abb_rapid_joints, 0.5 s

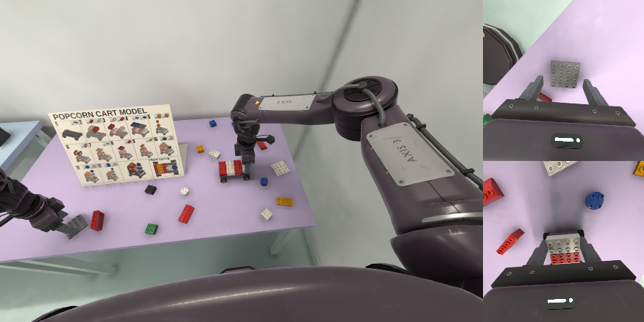R joints 92 10 -120 66 -64 13 58, 564 -76 59, 0 0 -100, -100 -1 0, 63. L joints 94 80 -122 77 -63 7 43, 397 570 42, 0 0 -100, 72 70 0, 80. Torso joints 719. Base. Camera 130 -6 662, 60 -7 -80, -12 -99 0
T_ROB_R: MoveAbsJ [92.1,10.1,-119.6,65.8,-63.7,13.3,57.9], vmax, fine, tool0;
T_ROB_R: g_MoveTo 62.6;
T_ROB_L: MoveAbsJ [94.1,79.9,-121.8,77.0,-62.8,6.7,42.5], vmax, fine, tool0;
T_ROB_L: g_MoveTo 79.6;
Set_torso [718.9];
Set_base [0.0,0.0,0.0];

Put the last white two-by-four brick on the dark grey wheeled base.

T_ROB_R: MoveAbsJ [90.6,8.8,-120.0,63.6,-62.9,13.2,57.5], vmax, fine, tool0;
T_ROB_R: g_MoveTo 49.6;
T_ROB_L: MoveAbsJ [94.0,79.7,-121.8,76.8,-62.8,6.8,42.6], vmax, fine, tool0;
Set_base [0.1,0.0,0.0];
